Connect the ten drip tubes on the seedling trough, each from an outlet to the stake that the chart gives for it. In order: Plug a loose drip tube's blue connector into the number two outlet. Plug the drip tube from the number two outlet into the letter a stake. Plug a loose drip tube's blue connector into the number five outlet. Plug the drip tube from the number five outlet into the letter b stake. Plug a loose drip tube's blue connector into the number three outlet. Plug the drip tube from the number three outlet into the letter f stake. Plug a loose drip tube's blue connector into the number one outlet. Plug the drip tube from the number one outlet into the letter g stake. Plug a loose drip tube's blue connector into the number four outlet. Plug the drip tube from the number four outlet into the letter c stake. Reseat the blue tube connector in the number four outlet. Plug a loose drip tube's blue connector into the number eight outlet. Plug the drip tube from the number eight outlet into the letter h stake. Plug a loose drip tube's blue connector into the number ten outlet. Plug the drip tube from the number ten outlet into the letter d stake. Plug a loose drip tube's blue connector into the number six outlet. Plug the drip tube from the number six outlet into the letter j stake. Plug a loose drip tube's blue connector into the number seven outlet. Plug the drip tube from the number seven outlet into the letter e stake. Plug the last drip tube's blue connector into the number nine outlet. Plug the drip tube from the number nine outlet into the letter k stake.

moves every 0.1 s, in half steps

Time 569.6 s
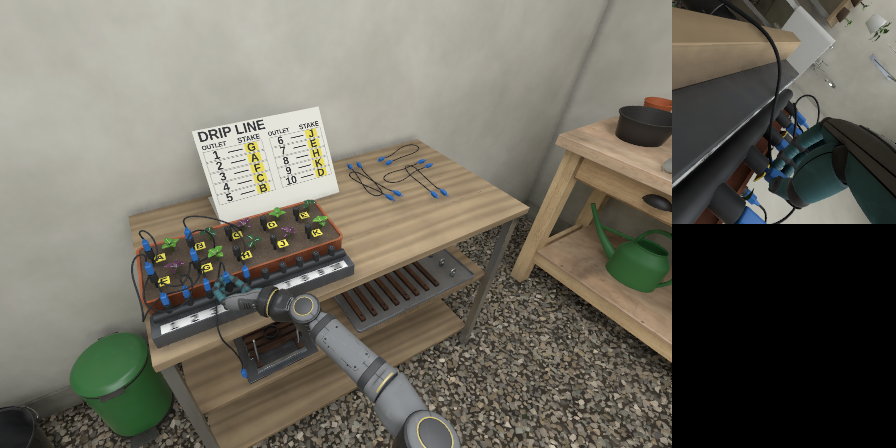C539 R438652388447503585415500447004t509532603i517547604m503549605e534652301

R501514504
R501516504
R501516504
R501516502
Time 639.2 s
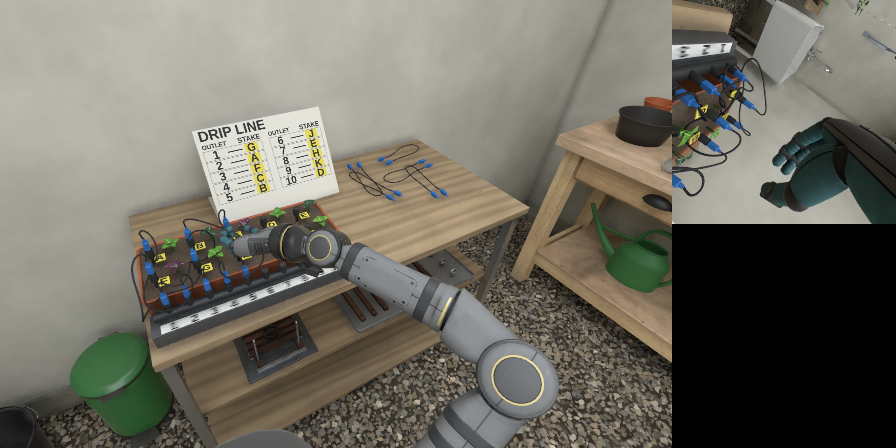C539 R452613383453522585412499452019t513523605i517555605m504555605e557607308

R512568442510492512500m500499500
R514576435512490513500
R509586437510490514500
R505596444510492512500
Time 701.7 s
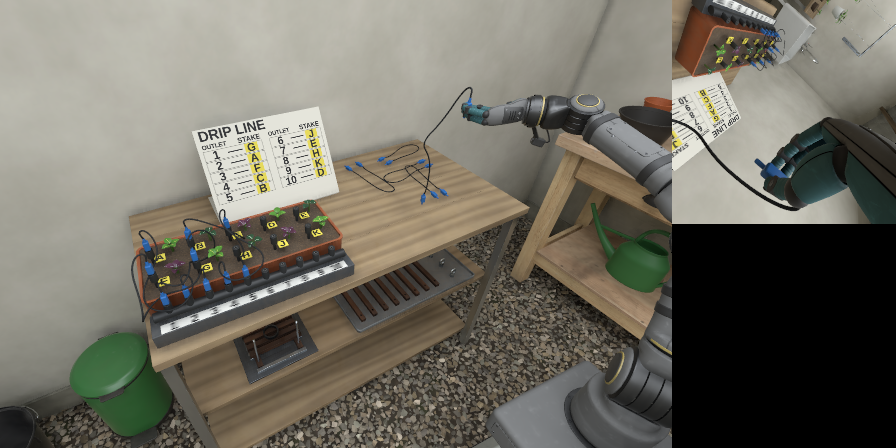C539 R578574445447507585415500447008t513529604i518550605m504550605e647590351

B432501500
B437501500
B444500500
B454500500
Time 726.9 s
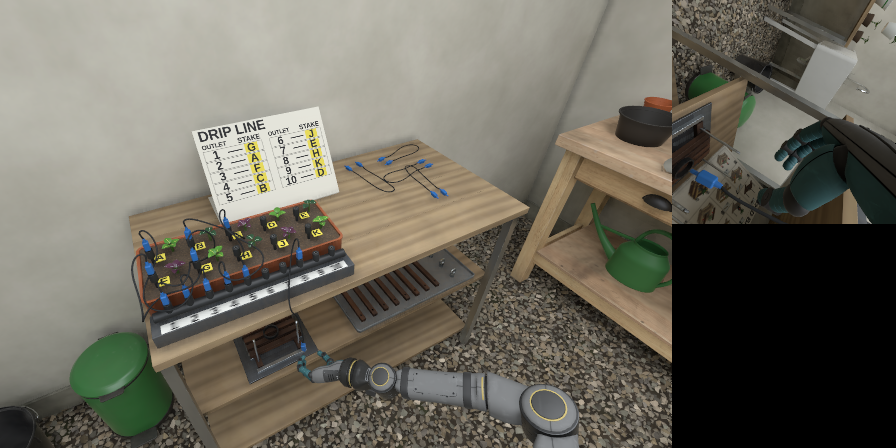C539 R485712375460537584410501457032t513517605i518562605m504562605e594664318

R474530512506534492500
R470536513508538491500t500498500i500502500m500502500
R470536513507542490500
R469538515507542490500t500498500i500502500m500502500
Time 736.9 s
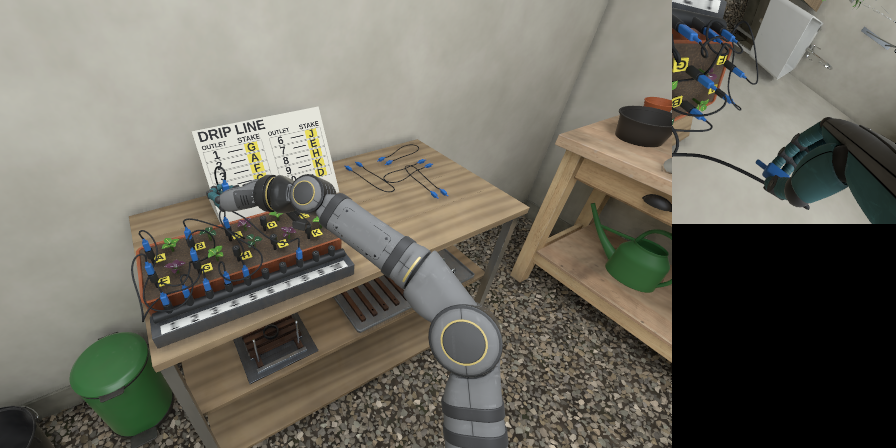C539 R443597400452523584413501450008t513530604i517551605m504550605e544603319

R502498499 B546533500
B538527500
B527519500
B514510500
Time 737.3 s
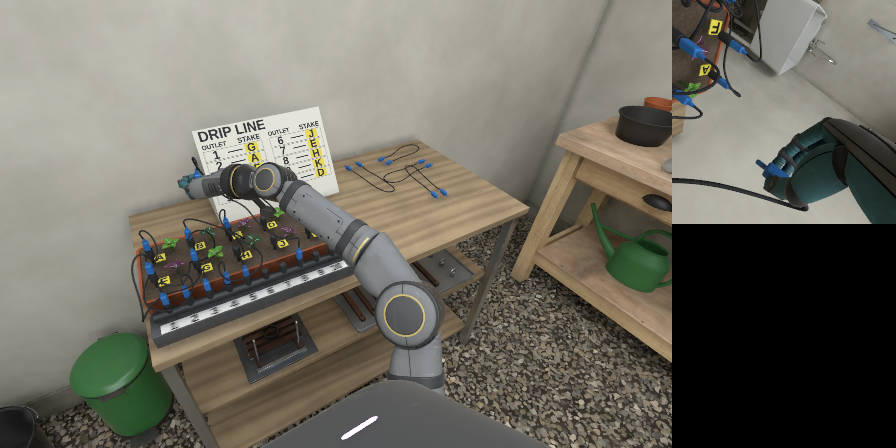C539 R428597409452523584413501450008t513530604i517551605m504550605e528603329

hold
hold
hold
hold
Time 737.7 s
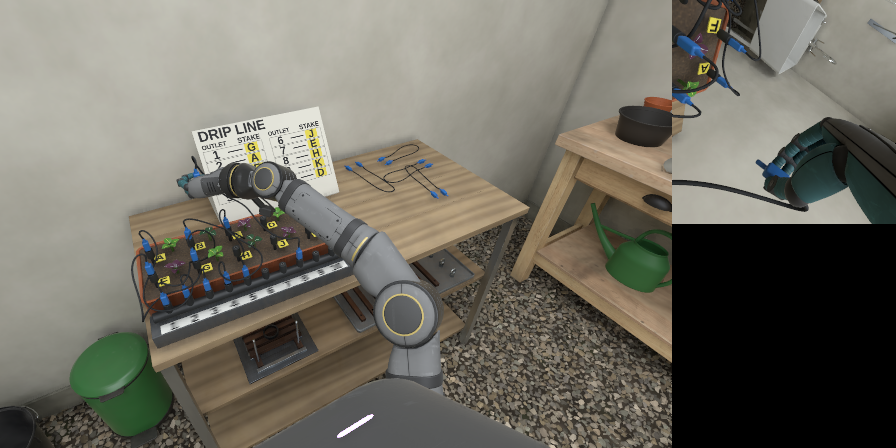C539 R428597408452523584413501450008t513530604i517551605m504550605e527603329

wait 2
R509506495
R520514490
R534528482
R545540476
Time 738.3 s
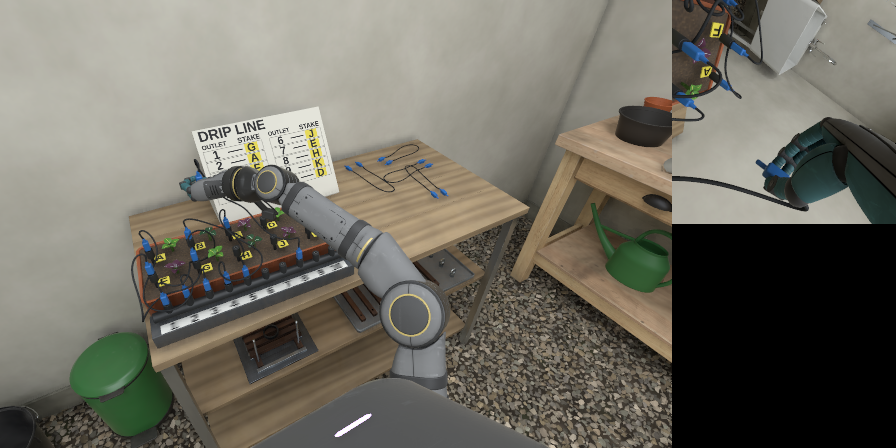C539 R430599407452523585413501450008t513530604i517551605m504550605e530602328

R550556473
R549572475
R538586481
R525594486
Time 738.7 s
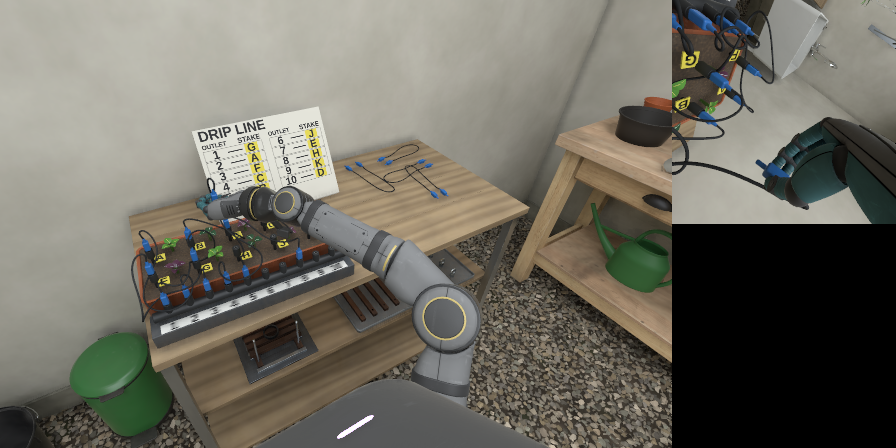C539 R437608403452523585413501450008t513530604i517551605m504550605e541603327

R513594494
R506588498
R502574501t500513495i500491497m500493496
R502556501
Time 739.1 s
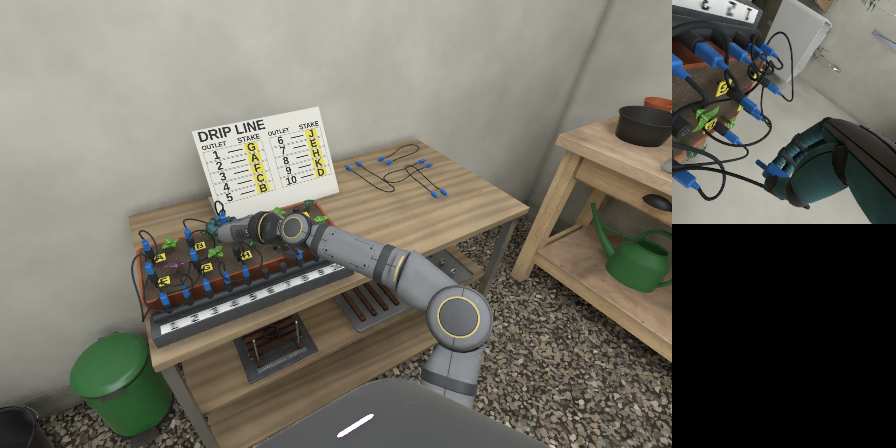C539 R438622403452523585413501450008t513530604i517550605m504550605e546608330

R502536499
hold
hold
hold
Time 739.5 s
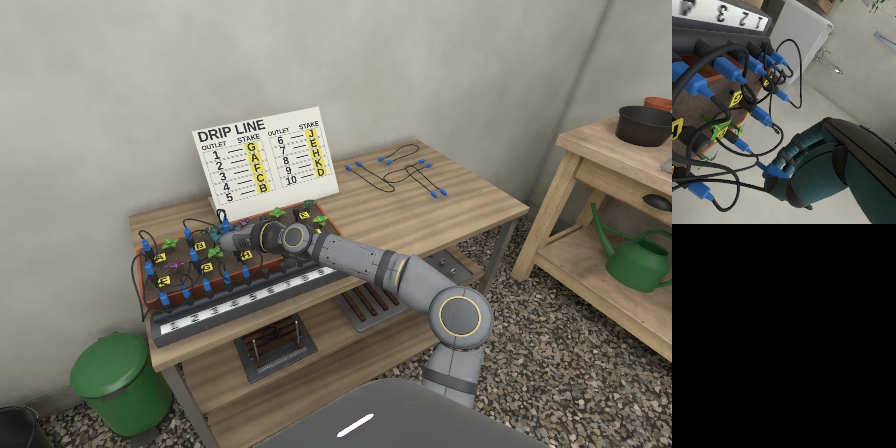C539 R439626403452523584413501450008t513529604i517550604m504549604e548610331

hold
R499504502498500499500
R499508504
R498516509494500495500
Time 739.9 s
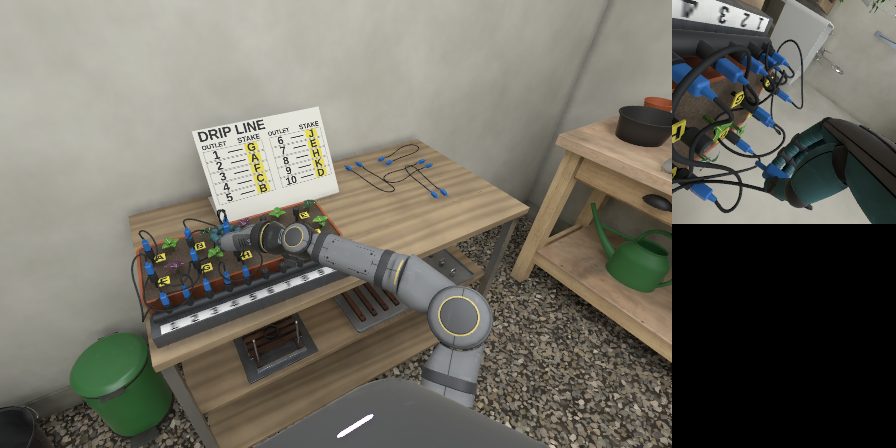C539 R439627403452524584413501450008t513529604i517550604m504549604e547610331

R499522511494500493500
R500528513491500492500
R500534515491502492500
R504532515494502493500
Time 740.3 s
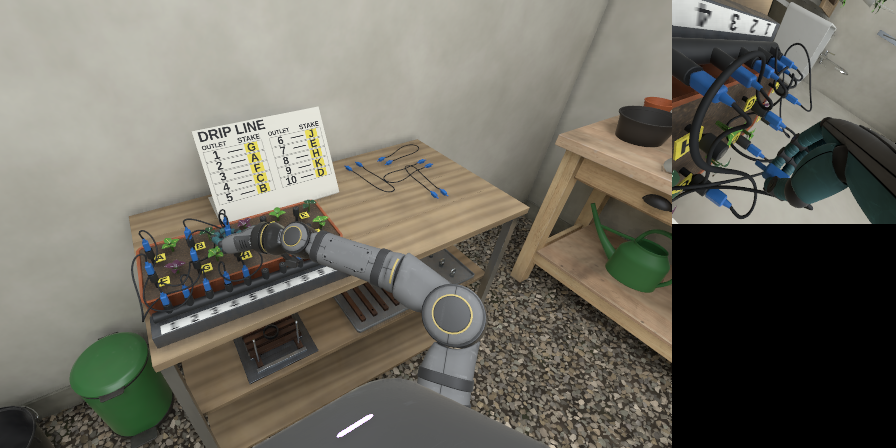C539 R438632405453529583413502450008t513529604i517550604m504549604e545610332

R506532515
R508526514
R508520512
R505512509
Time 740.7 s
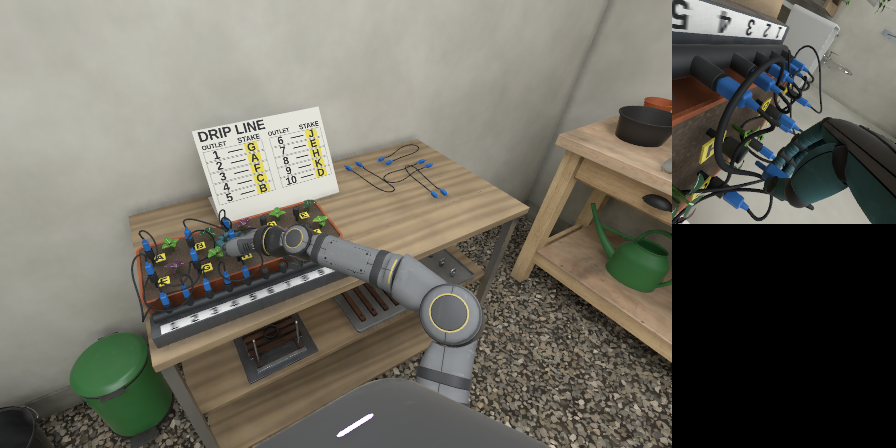C539 R439636407454531583413503451008t513529604i517550604m504549604e545612333

R504506505
Rt501515495m500495498
hold
hold
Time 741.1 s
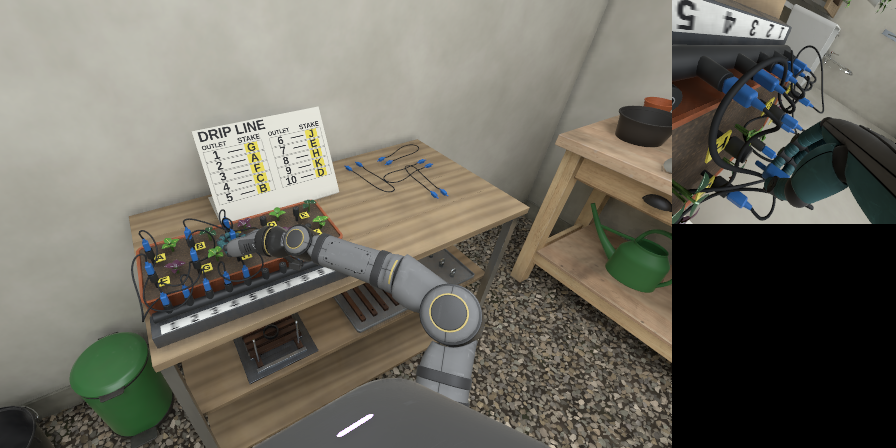C539 R440636407454531583413503451008t513529604i517550604m503549604e545613334

R502502499
R502506499
R502508499
R500510500
R500508500
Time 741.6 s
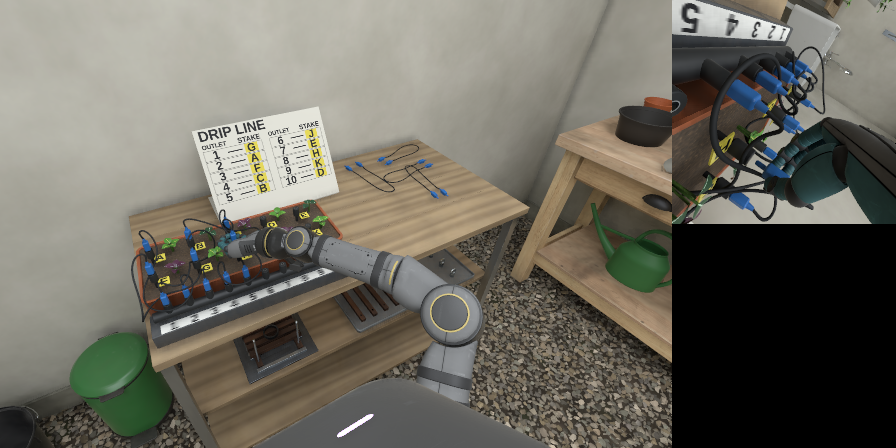C539 R440637407454530583413503451008t513529604i517550605m503549605e546613334

hold
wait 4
R502500499
hold
R501502498
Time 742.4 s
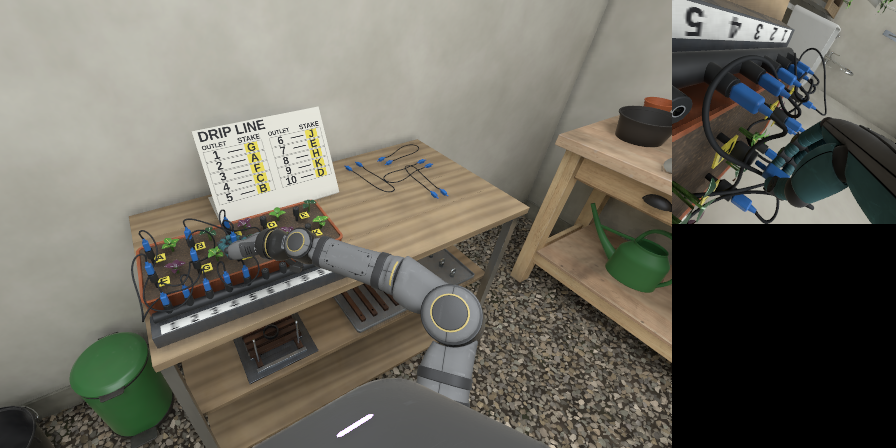C539 R440638407454531583413503451008t513529604i517550605m503549605e546613334

hold
R500504500
R501504502
R501506502
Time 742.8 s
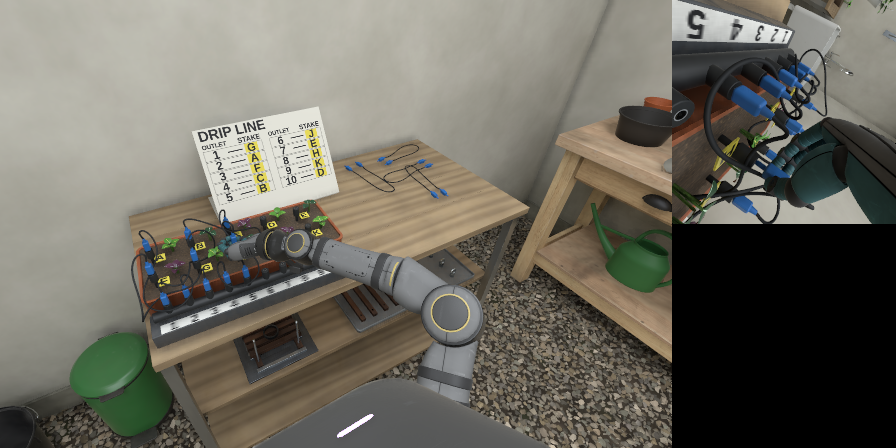C539 R440638407454531583413503451008t513529604i517550605m503549605e546614334

hold
R500504500
R500504500
R500504500
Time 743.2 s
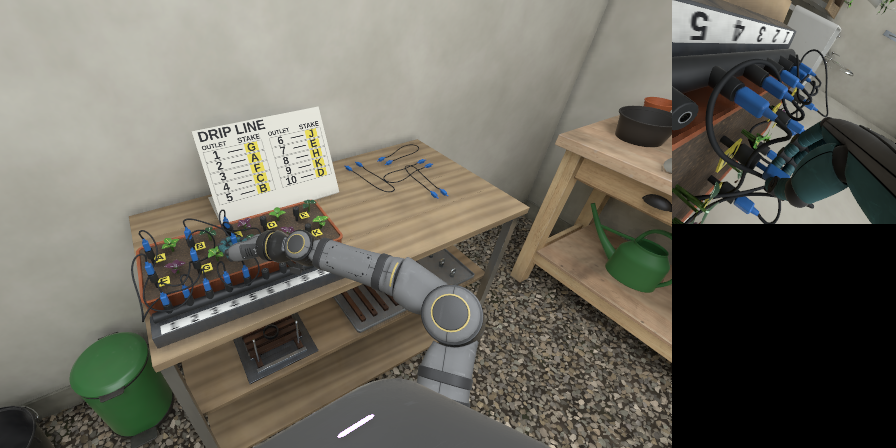C539 R440639407454531583413503451008t512529604i517550604m503549605e546614334

R500506500
hold
R500506500
hold
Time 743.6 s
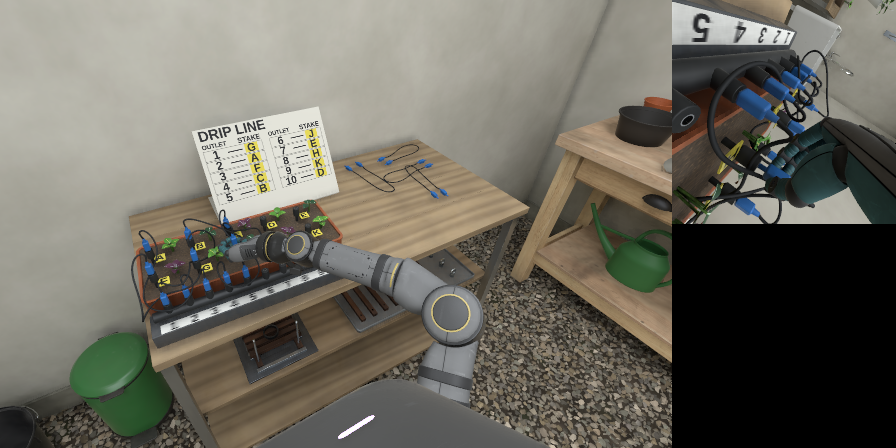C539 R440640407454530583413503451008t512529604i517550604m503550605e546614335

hold
hold
Rt503518494i500490497m501492497
Rt505525489i499485494m501490495
Rt505526488i499484493m501489495
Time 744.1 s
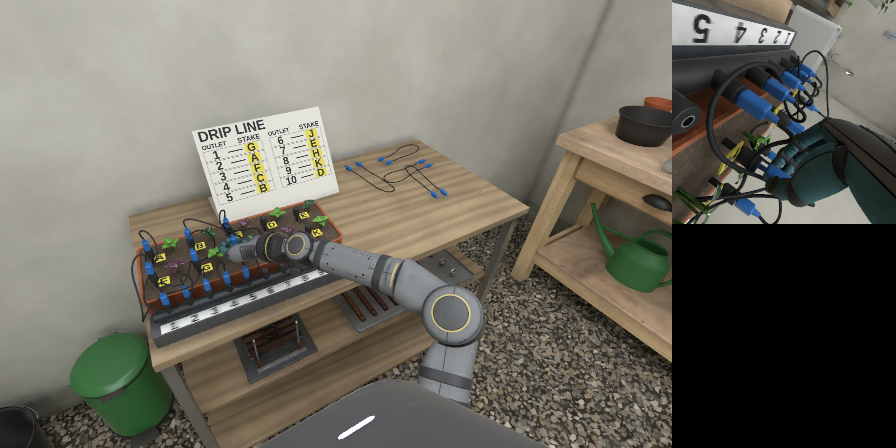C539 R440640407454530583413503451007t512530604i518549605m504550605e546614335

R501504502t505527487m500488494
R501506502i500484493
R501508502
R501508502
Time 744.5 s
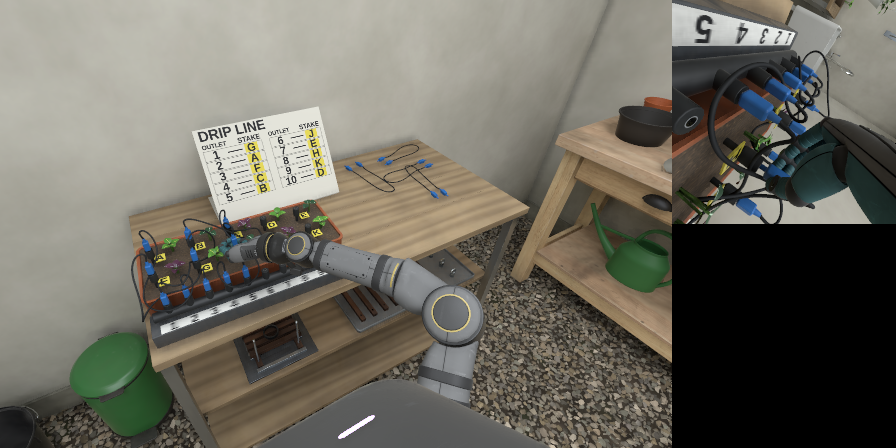C539 R440640407454530583413503451007t512530604i516549605m503549605e547615335

R500508500
R500510500
R500510500
R500512500
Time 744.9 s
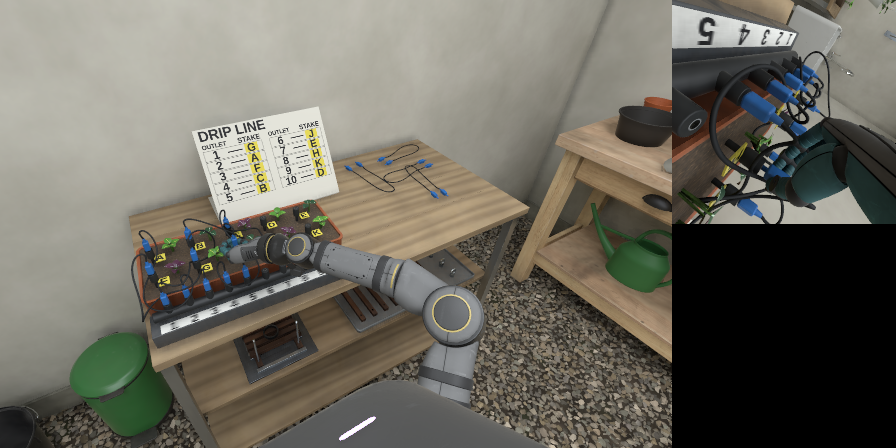C539 R440641407454530584413503451006t511530604i515549605m503549605e547615335

hold
R500512500
R498514501
hold
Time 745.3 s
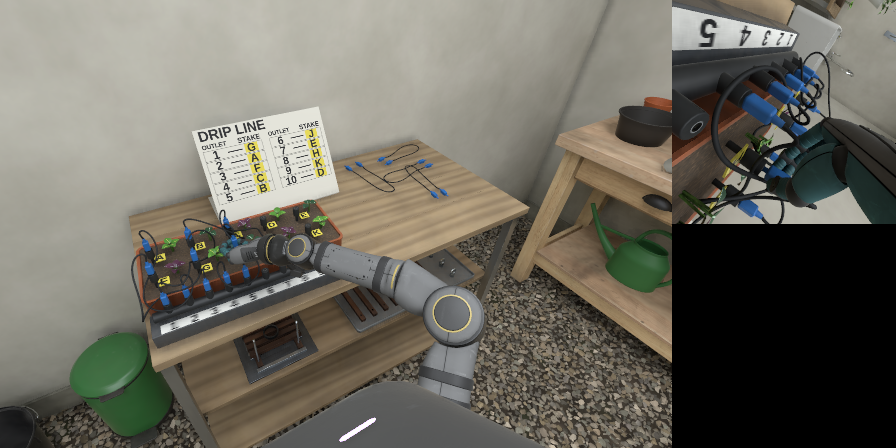C539 R440641407454530584413503451006t510530604i515549604m503549605e547615335

R498516501
R499516502
R500516500t508527487m501489495
R500518500
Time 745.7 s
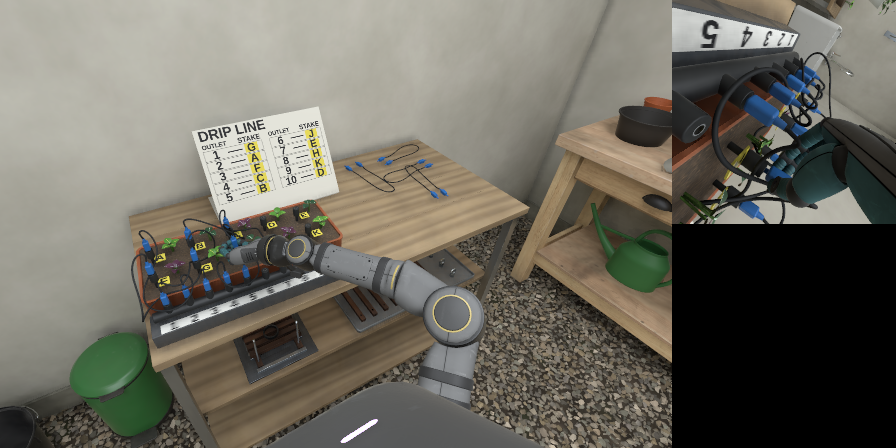C539 R440642407454530584413503451007t509530604i515549604m503549605e547616335

R500518500
R498518501
hold
R498516501
hold
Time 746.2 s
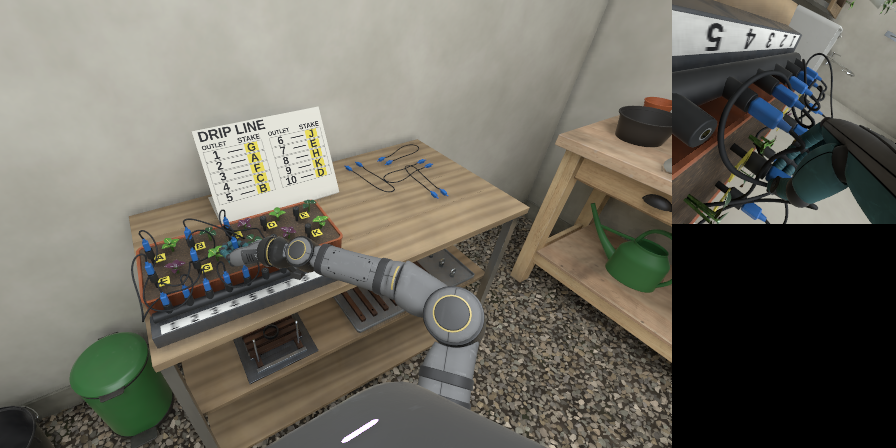C539 R440643407454529584413503451007t509530604i515549604m503549605e547616336

Rt510527487
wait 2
R498502501t507528487i502483493m501490496
R498492501
R498490501498498499500
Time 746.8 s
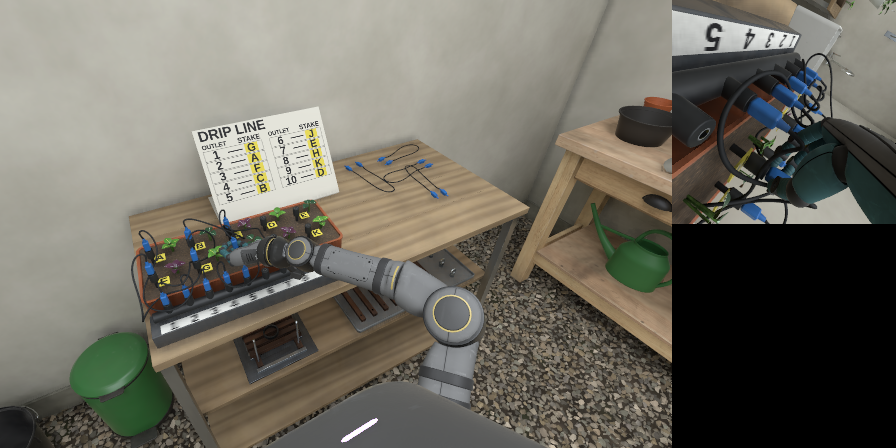C539 R440642406454530583413503451006t509530604i524548605m503549605e547616335

R501492502
hold
Rt507528486i491483492m501489495
hold
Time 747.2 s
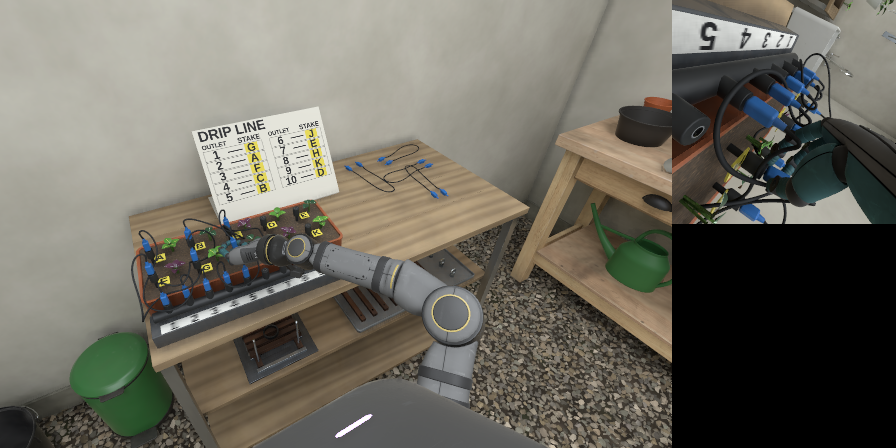C539 R440642406453531583413503450006t511530604i523548605m503550606e547616335

hold
Ri501484493
hold
hold
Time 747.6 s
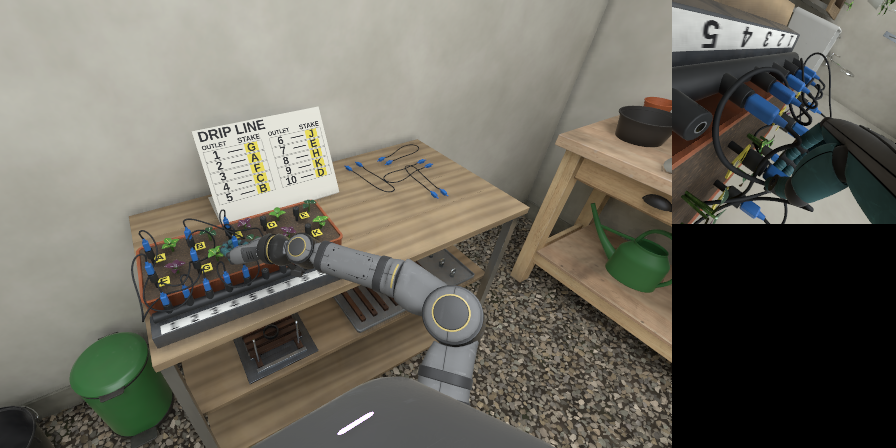C539 R440641407454531583413503450007t513530604i515549605m503549605e547615335

R498500499t502515495i501492497m500495498
R498504499t499500500i499500500m500499500
Rt500499500i498501500m500501500
Rt500499500i498502500m500502500
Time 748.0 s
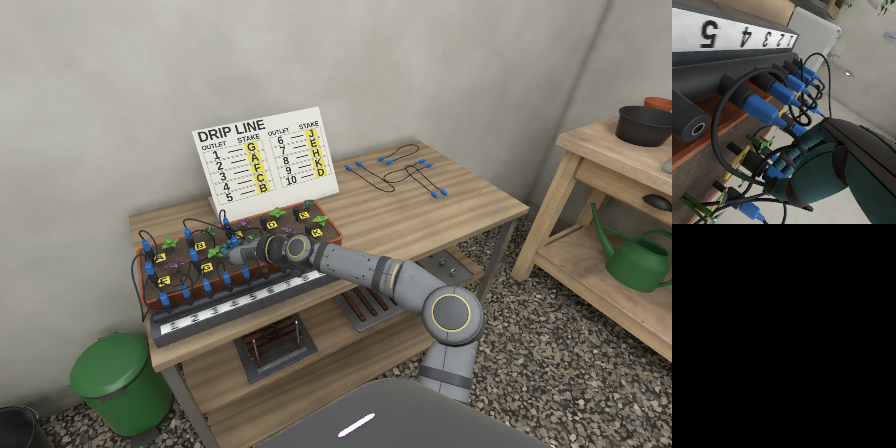C539 R440642407454531583413503450010t512527605i515550605m503549606e547615335

Rt500499500i499502500m500503500
Ri499503500m500503500
Rt501495499i501505500m500506499
hold
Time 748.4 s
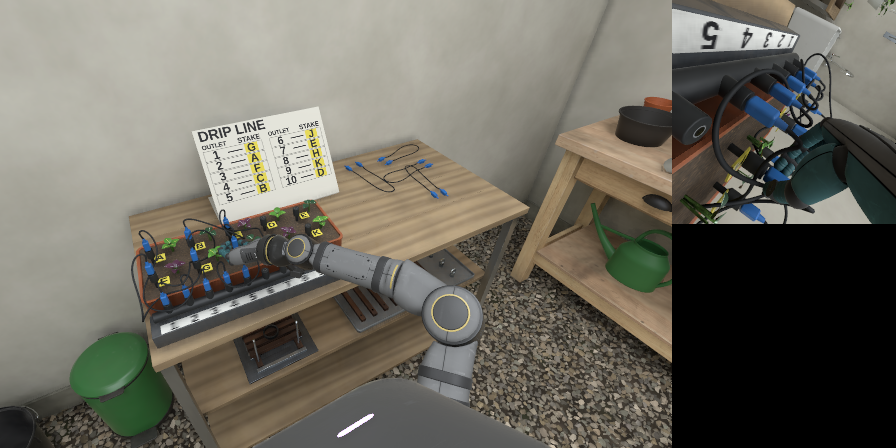C539 R440642406453531583413503450016t512525605i514553605m503553605e547616335

Rm500503500
Rt500499500i503501500
hold
hold
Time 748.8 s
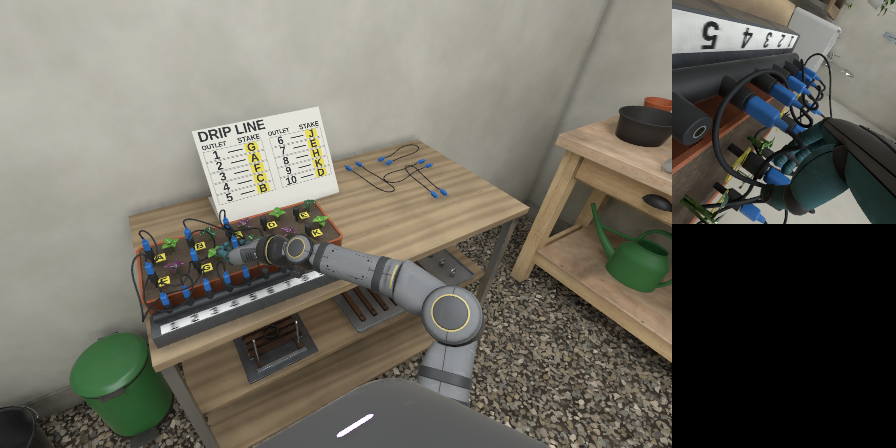C539 R440642407453531583413503450022t512522604i517556605m503556605e547616335

R506496492t500501500
R512492484
R518484470
R524476460
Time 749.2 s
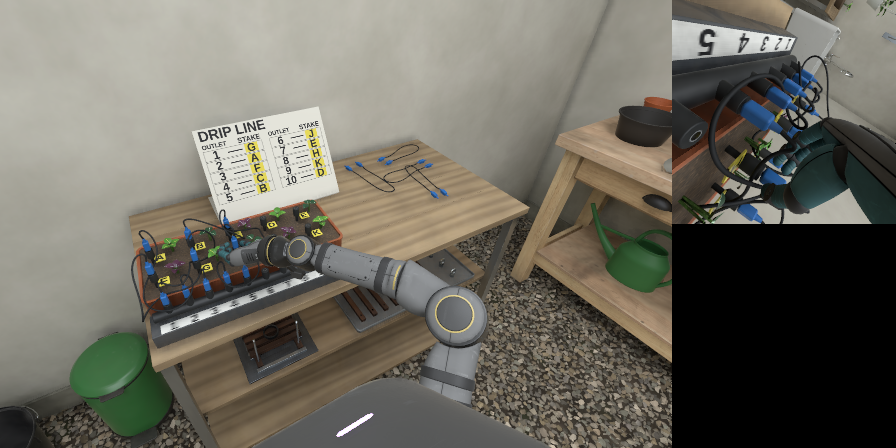C539 R441641405454531583413503450021t513522604i518556605m503556605e548615334

R527468450
R530462447
R529460448
R528462452
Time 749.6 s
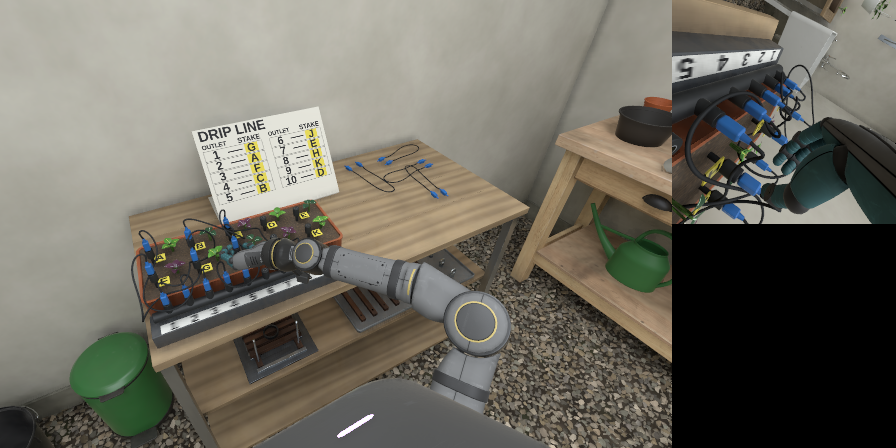C539 R445636397454531583413503450021t513522604i518556605m503556605e553610328

R524466462
R519472472
R511482482
R505490490
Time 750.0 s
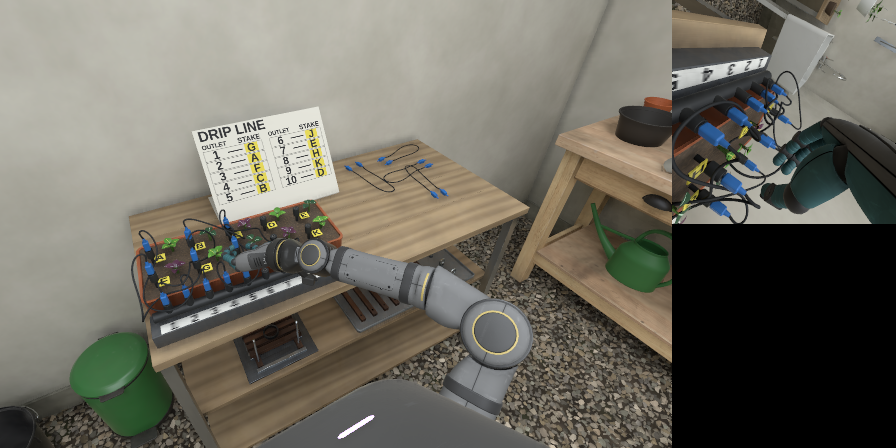C539 R448631392454531583413503450021t513522604i518556605m503556605e557606322

hold
hold
hold
R504486499
R505472496
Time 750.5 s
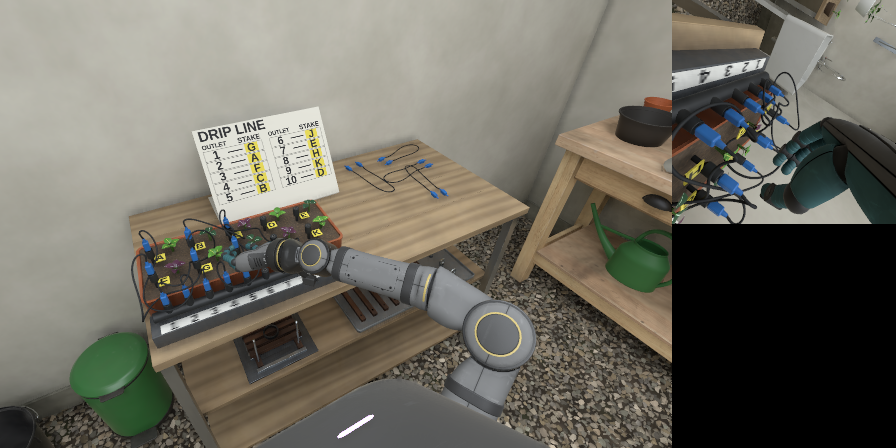C539 R449631391453531583413503450021t513522604i518556605m503556605e557606322

R510446491e497472468
R515428487
R519414486
R521410486
